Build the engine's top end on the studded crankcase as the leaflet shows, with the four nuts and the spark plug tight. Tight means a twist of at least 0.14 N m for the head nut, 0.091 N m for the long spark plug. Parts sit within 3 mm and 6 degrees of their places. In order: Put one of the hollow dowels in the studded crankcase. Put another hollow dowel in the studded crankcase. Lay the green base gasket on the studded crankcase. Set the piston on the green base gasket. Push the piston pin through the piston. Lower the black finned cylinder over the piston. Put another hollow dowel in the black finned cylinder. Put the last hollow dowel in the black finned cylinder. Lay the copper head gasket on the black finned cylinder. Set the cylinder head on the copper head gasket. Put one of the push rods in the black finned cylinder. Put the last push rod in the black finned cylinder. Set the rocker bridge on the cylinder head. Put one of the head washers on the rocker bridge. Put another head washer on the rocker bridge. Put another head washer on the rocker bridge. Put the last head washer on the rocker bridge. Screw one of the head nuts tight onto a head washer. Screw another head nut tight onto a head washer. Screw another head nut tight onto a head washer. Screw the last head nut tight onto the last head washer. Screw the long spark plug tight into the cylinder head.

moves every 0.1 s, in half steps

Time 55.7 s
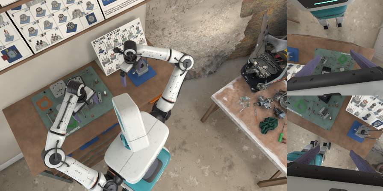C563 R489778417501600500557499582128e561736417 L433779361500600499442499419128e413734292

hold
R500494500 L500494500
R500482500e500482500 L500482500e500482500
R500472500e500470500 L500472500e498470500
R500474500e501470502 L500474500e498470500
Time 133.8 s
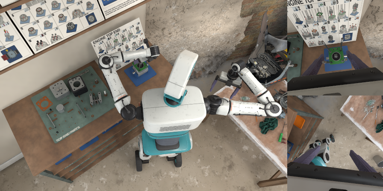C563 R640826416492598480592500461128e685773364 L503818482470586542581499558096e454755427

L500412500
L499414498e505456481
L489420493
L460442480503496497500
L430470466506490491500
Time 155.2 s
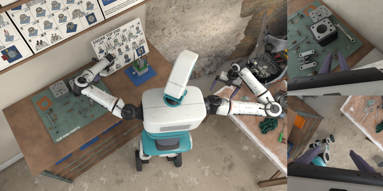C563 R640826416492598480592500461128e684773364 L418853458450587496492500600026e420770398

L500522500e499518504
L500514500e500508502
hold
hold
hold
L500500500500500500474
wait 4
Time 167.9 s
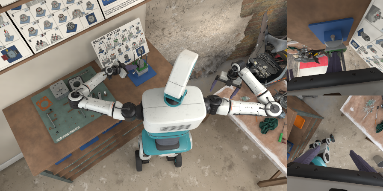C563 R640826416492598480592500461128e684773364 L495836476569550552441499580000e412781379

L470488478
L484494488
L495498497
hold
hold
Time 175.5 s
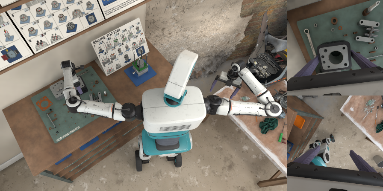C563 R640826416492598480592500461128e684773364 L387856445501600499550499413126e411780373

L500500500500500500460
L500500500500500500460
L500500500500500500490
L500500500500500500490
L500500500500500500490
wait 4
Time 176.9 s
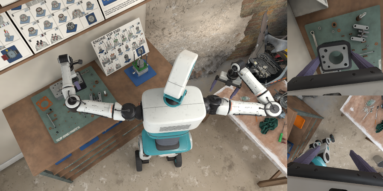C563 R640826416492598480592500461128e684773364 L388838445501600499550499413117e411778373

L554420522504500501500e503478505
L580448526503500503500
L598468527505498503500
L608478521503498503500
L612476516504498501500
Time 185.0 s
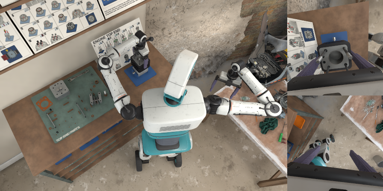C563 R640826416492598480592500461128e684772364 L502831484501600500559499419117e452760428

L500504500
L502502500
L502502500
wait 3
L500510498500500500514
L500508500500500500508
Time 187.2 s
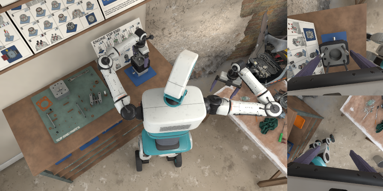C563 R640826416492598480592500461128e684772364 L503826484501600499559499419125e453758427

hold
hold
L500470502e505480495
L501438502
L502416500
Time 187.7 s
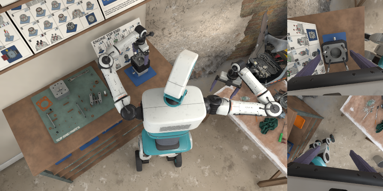C563 R640826416492598480592500461128e684772364 L503818484501600499559499419125e454754427

L500412500
L496412501
L484418498502500500500
L450444487508490502500
L415476477514480501500
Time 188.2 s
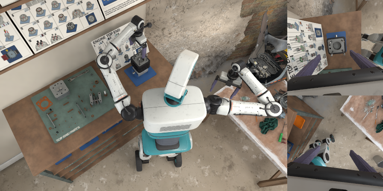C563 R640826416492598480592500461128e684772364 L495798482500600504563503422125e454746422

L396500472518476501500
L392510471518476502474e410508424
L394514471516476502500
L394514471514478501460
L394518469512478503460
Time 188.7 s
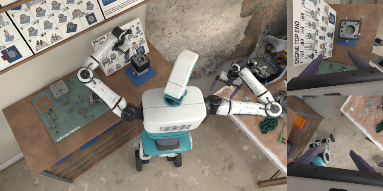C563 R640826416492598480592500461128e684773364 L466801475497598520578515439097e429750402

L397520468512478503460
L399524466512478503460
L399526466512480503460e455542425
L398528462510480502460e463542425
L395528457508480502464e468550424
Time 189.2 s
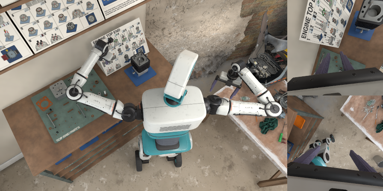C563 R640826416492598480592500461128e684773364 L438808465490595529588522458031e416762381

L396526453505480503500e475550428
L399524452505480503500
L403524451506480501500
L404528449506480500500
L404532449504480499500
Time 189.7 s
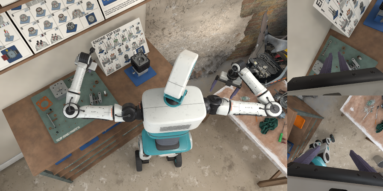C563 R640826416492598480592500461128e684772364 L410815452484593533594524477024e411777362

L406534447502480499500
L407534444502480499500
L407532442502480499500
L408532440503482497500e511542457
L410532440503482495500e511538464
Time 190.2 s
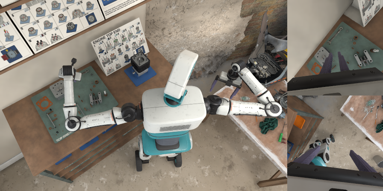C563 R640826416492598480592500461128e684772364 L385824436482593532598521495024e412789347

L416534440501480494500e512532470
L421538437500478494500
L421540437502480492500
L417542436502480490500
L418542434501478490500
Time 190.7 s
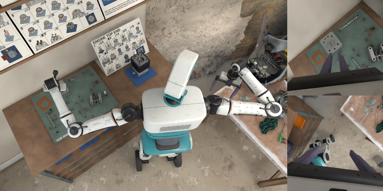C563 R640826416492598480592500461128e684772364 L362835419484594530598512514024e415795340

L422542435501478488500e502508499
L425540436503478486500e498506508
L432538442503480488500
L446532453502482490500
L461526467502486492500
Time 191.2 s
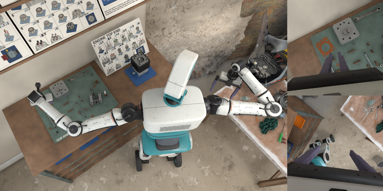C563 R640826416492598480592500461128e684772364 L344845403490595531595500532024e414794342

L474528481
L486534490
L493538496
L496536499500498500500
L500520502
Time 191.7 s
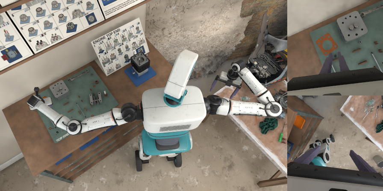C563 R640826416492598480592500461128e684772364 L342854401491595530594499534024e414794343

hold
L500500500
hold
L500502500
L499516498
L500532494498500501500e502514499
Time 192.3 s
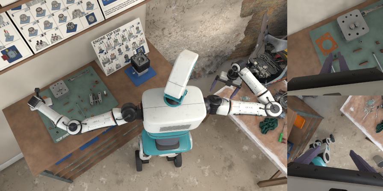C563 R640826416492598480592500461128e684772364 L341857401490595530594499534024e414794343

L499534496
L500526500
L500518500
L500514500
hold
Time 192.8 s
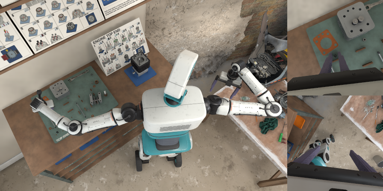C563 R640826416492598480592500461128e684772364 L341863401490595529594500534024e414796343

hold
L502500500500500500476
hold
hold
hold
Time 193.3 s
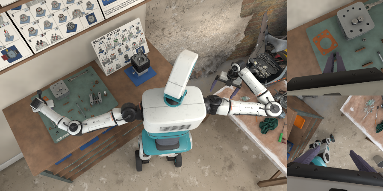C563 R640826416492598480592500461128e684772364 L342863401490595529594500534011e414796343

hold
hold
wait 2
L500470498
L500440498
L504422501
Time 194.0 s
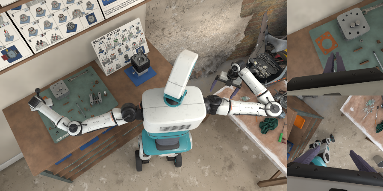C563 R640826416492598480592500461128e684772364 L342854400490595530594500534010e414795342

L508418508500502500500e497490505
L528424519501506502500e501502494
L551432527501508504500e509514482
L572446533502510507500
L585458540504512509500
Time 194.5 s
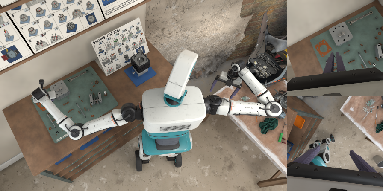C563 R640826416492598480592500461128e684772364 L354836407486594532596505528010e416797339

L590464543504514507500
L592464544503514505500e509516488
L592464544503514505500e505514495
L592464546505514503500e502508499
L592466544505514503500e500502502
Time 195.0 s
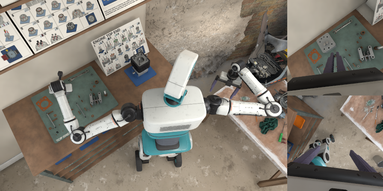C563 R640826416492598480592500461128e684773364 L379825418484591537598511516010e418801334

L594464546505514503500e496498507
L593466548506514501500e492492515
L593468550506514500500e489484518
L594468551504514499500e485480525
L595468547504514499500e484476529
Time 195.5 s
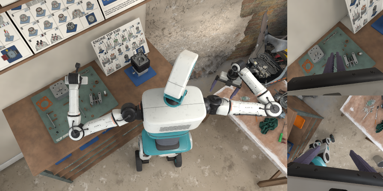C563 R640826416492598480592500461128e684773364 L404816431486589543599513505010e416798338

L596470545504514499500e485472535
L596472543502514499500
L597472541501516496500
L597472541501516496500
L596470543501514496500
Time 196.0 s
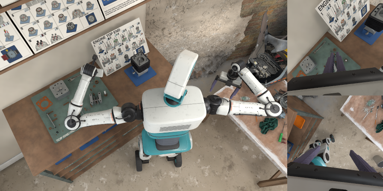C563 R640826416492598480592500461128e684772364 L430808442493589546599512492010e412787350

L596468545500514494500
L596470545498514493500
L596472545497514495500
L596476545497514495500e511430571
L596476545495514495500
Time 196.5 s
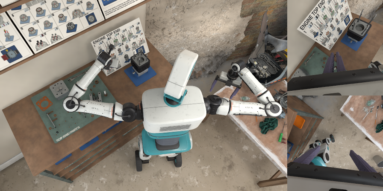C563 R640826416492598480592500461128e684772364 L457801454502590543598508479010e412769369

L596476543495514495500
L596480543495514495500
L596482543493514496500
L598484543493514496500e550444579
L596488543492514498500
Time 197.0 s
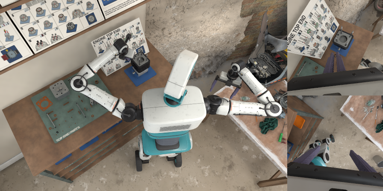C563 R640826416492598480592500461128e684772364 L484796466510593535594503467010e422752391

L591488541492512498500
L578490534492510498500
L560492525494508499500
L539496516498506500500
L524502510500504498500
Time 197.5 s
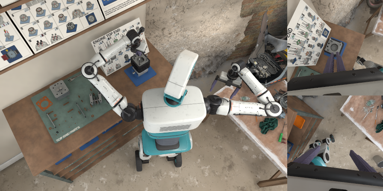C563 R640826416492598480592500461128e684773364 L501794473513595529591500459010e436745406

L513508507500502498500
L505514503
L501518502
L500516500
L499510498
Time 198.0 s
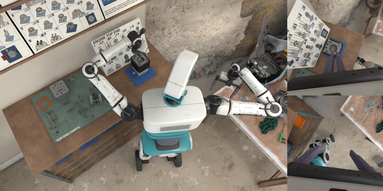C563 R640826416492598480592500461128e684773364 L502798474514595529591499459010e436746408

hold
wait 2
L500502500
L499506498
L499510498
L500510500
